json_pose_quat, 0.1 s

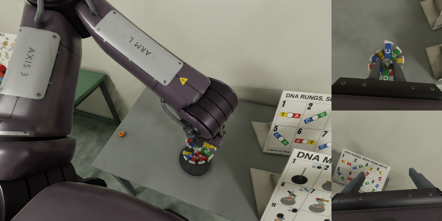R 510 -668 456, 91 36 -20, 41 -80 43, 110. L 414 25 210, 45 -5 -89, -12 -99 0, 27. Base. Head 26 47. Camera 126 31 620, 61 30 -73, 44 -90 0
{"right": {"position": [0.510, -0.668, 0.456], "rotation": [0.026, 0.708, 0.312, 0.633], "gripper": 0.110}, "left": {"position": [0.414, 0.025, 0.210], "rotation": [0.012, 0.971, -0.057, 0.233], "gripper": 0.027}, "base": [0.000, 0.000, 0.000], "head": [0.455, 0.820]}

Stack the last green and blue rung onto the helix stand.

{"right": {"position": [0.509, -0.668, 0.456]}, "left": {"position": [0.413, 0.025, 0.208], "rotation": [0.012, 0.971, -0.057, 0.232], "gripper": 0.000}, "head": [0.454, 0.820]}
